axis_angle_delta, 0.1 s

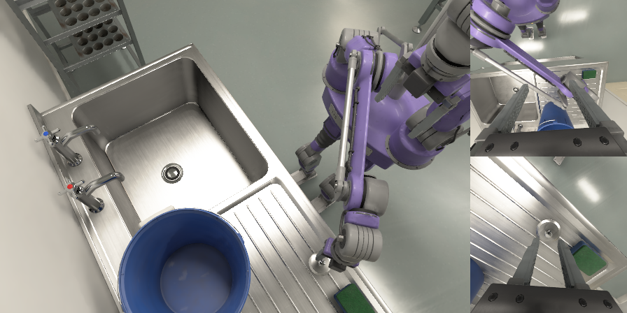R 467 316 972, 4 3 -100, -57 82 0, 36. L 313 156 1379, 0 0 -100, 0 100 0, 80. Camera 743 260 1901, -23 -33 -92, -85 53 2

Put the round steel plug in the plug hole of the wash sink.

right position: 0.0 0.0 -2.6; rotation: 0.91 -0.31 -0.27 0.1
left position: 0.0 0.0 0.0
